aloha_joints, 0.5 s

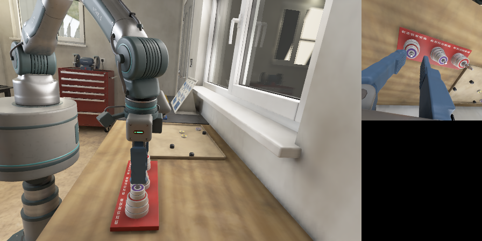R joints 71 50 77 7 59 -51, 264 -596 917, 6 12 -99, 39 91 14, 36. Torso joints 200. Base. Camera 116 -991 1156, 51 81 -27, 86 -51 9
[1.236, 0.870, 1.342, 0.120, 1.025, -0.896, 0.40, 0.200, 0.000, 0.000, 0.000]

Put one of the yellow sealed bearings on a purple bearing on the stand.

[1.066, 0.760, 1.530, 0.147, 0.935, -0.751, 0.40, 0.200, 0.000, 0.000, 0.000]
